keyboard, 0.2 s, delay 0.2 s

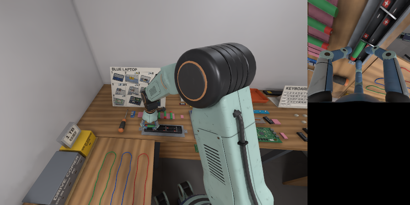R -24 596 404, -3 100 1, -8 1 -100, 40, tips 0 -28 146, 24 14 146, -24 14 147. Base. Camera 637, 0 70 72, 100 0 0

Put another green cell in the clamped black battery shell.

> a4 r10 w15 e12 x1
